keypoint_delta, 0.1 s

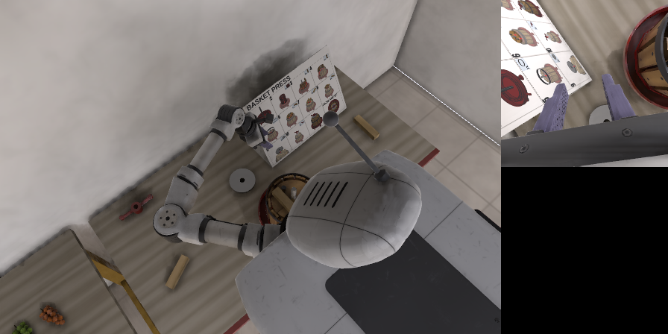R -34 1193 688, 45 88 13, 29 -1 -96, 44. Base. Camera 2147, -7 90 44, 100 8 0

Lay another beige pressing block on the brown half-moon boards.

R494501500499500500500500500 B500500500
